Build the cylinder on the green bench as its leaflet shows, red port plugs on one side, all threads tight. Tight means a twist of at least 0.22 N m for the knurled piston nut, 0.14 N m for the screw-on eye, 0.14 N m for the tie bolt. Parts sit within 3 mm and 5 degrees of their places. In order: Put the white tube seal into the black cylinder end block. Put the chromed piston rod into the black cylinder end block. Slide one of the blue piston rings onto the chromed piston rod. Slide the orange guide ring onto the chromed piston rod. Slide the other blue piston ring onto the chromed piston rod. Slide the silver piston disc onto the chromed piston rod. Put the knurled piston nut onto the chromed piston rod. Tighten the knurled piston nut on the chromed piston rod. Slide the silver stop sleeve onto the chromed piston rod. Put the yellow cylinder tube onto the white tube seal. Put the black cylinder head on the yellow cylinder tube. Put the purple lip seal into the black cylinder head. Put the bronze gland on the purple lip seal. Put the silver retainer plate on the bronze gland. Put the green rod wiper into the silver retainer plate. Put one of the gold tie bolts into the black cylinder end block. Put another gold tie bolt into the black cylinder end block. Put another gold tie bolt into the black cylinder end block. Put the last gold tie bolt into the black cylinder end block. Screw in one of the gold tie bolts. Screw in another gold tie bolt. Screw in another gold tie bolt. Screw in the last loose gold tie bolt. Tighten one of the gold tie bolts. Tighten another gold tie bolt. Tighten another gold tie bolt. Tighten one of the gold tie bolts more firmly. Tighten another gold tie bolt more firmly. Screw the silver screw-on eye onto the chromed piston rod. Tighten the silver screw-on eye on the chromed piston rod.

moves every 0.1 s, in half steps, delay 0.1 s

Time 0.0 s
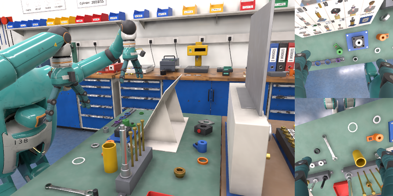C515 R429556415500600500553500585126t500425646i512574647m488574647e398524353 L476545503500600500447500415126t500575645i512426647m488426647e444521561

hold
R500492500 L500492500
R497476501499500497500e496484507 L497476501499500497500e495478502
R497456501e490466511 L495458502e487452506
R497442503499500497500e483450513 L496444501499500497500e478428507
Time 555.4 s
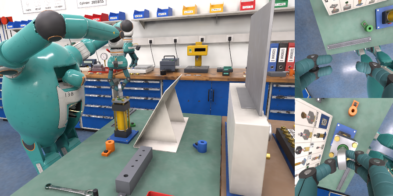C515 R463553486499600500400499494005t500489643i512510646m488511647e421487424 L469540557500600500444500417041t500530629i512472630m488472630e443482627

R504506501501558498500
R504508499501576498500e496486505
R504512499500584500500e497482508
R503514499498586499500e497486508
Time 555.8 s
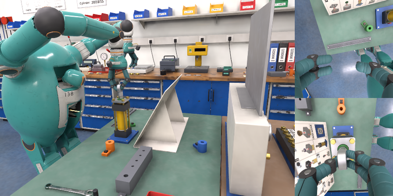C515 R463553486500600500408500539005t500489643i512510646m488511647e420485425 L468540557500600500444500417041t500530629i512472630m488472630e443482627

R503518499498586499500e500490506
R503520499500586500500t500524486i500477488m500475487e499488508
R503520499499586502500e499490508
R501520498499586502500e499488510
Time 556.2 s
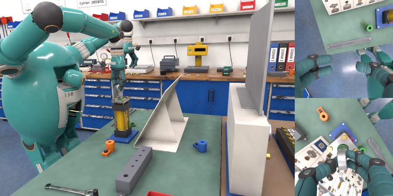C515 R463553486500600501450500587004t500489642i512510646m488511647e419481427 L468540557500600500444500417041t500530629i512472630m488472630e443482627

R501518498499586502500e499486510
R499518497497586501500e498486512
R498518499497586501500e497486514
R498518499497588501500e497484516
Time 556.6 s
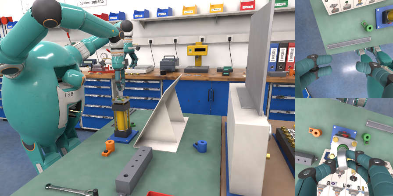C515 R463553486501600501511499599004t500490641i512510646m488512647e418477429 L468540557500600500444500417041t500530629i512472630m488472630e443482627

R498518499499588502500e499484516
R497518501499586502500e499484516
R497518501499586504500e500486519
R497518503499588504500e499484521
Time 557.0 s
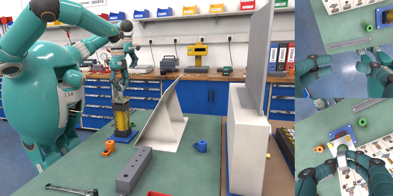C515 R464553486501600501569499572004t500490641i512510646m488512647e417472432 L468540557500600500444500417041t500530629i512472630m488472630e443482627

R497518503499588502500e498482525
R497518503499586502500e499484523
R497518503499586504500e498484525
R497518503499588504500e500486525
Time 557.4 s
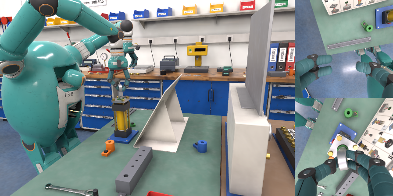C515 R464553485501600500599499517004t500490641i512510646m488513647e415467435 L468540557500600500444500417041t500530629i512472630m488472630e443482627

R499518504499588502500e497484527
R499518504501582503500e497484528
R499518504501554503500e501492522
R501518504499522502500e505502510
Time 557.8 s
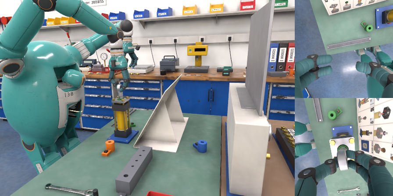C515 R464553485501600500591499458004t500490641i512510646m488513647e413462440 L468539557500600500444500417041t500530629i512472630m488472630e443482627

hold
hold
R501518504
hold
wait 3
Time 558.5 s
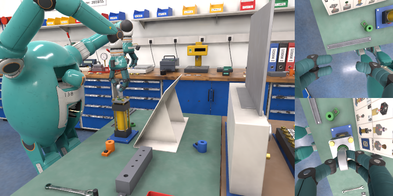C515 R463553485501600500589499454004t500490641i512510646m488513647e413462441 L468540557500600500444500417041t500530629i512472630m488472630e443482627

R501514504
R501510504
R501506504
R501504504
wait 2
R500500500500500500500
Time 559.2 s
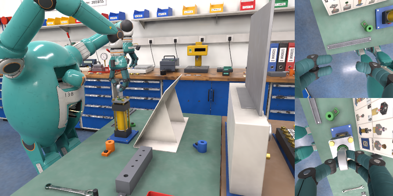C515 R464553485501600499589498454005t500490641i512510646m488513647e413462441 L468539557500600500444500417041t500530629i512472630m488472630e443482627

hold
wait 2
Rt500520490i500480491m500476489
R501502503t500509497i500491497m500490497
R501504504502502505500t500499500i500501500m500501500
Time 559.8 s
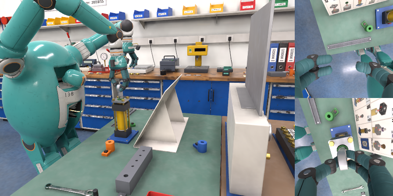C515 R464553485502600499589497454005t500490641i512510646m488513647e412461441 L469539557500600500444500417041t500530629i512472630m488472630e443482627

Rt500498500i500502500m500502500
R501504504t500496500i500503499m500502499
Rt500496500i500503499m500503499
Rt500486502i500513500m500513499
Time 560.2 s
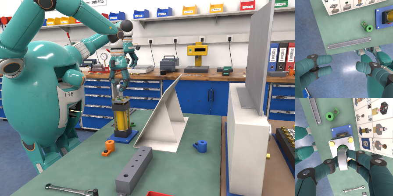C515 R464553485501600500588499453009t500488642i512513646m488515648e413462441 L469540557500600500444500417041t500530629i512472630m488472630e443482627

Rt500477503i500516500m500515499
Rt500478503i500514501
Rt500491502m500506500
Rt500501501
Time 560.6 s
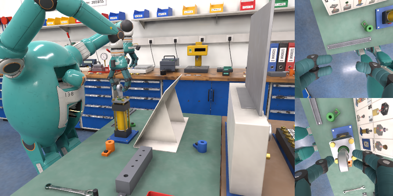C515 R464553486500600500588500453043t500468645i512527646m488528647e413462441 L469540557500600500444500417041t500530629i512472630m488472630e443482627

hold
hold
hold
hold
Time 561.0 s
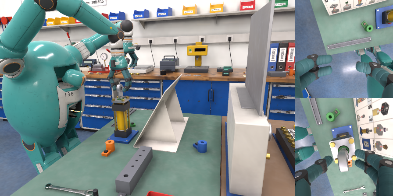C515 R464553486500600500588500453044t500469646i512530647m488530647e413462441 L469540557500600500444500417041t500530629i512472630m488472630e443482627

hold
hold
R498500499
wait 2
R501502498500480500500t500498500i500503500m500502500
R501502498500456500500t500492500i500508500m500508500
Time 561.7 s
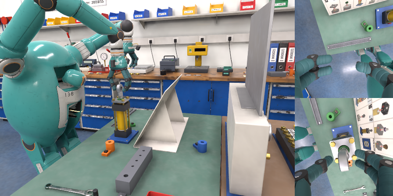C515 R463553486500600500589500455044t500469646i512530647m488530647e413462441 L469540557500600500444500417041t500530629i512472630m488472630e443482627

R500500500500430500500i500508500e508518482
R500500500500412500500
R500500500500406500500e510524476
R498502499500404500500
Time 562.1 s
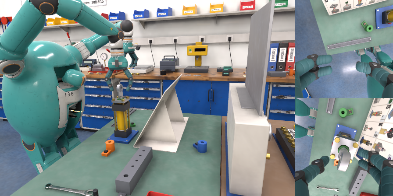C515 R463553486500600500599500510059t500462646i512537647m488537647e414466437 L469540557500600500444500417041t500530629i512472630m488472630e443482627

R500502500500404500500e509526480
R502498501500404500500
R500500500500404500500e509522486
R498504499499404502500
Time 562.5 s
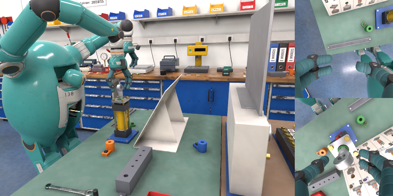C515 R463553486500600500567500574060t500461646i512538647m488538647e416471432 L469539557500600500444500417041t500530629i512472630m488472630e443482627

R500500500500404500500
R503498499501404498500e505520487
R500502500500402500500
R499500502500402500500
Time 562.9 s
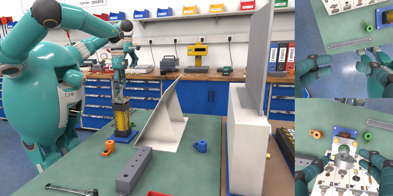C515 R463553485500600500500500600060t500461646i512538647m488538647e418477428 L469539557500600500444500417041t500530629i512472630m488472630e443482627

R500502500500404500500e507520492
R500502500500404500500
R499500502500404500500
R500502500500410500500e506518496
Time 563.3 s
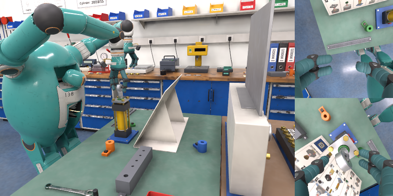C515 R463554486500600500432499573060t500461646i512538647m488538647e420482426 L469540557500600500444500417041t500530629i512472630m488472630e443482627

R500500500500444500500
hold
R500502500500498500500
hold
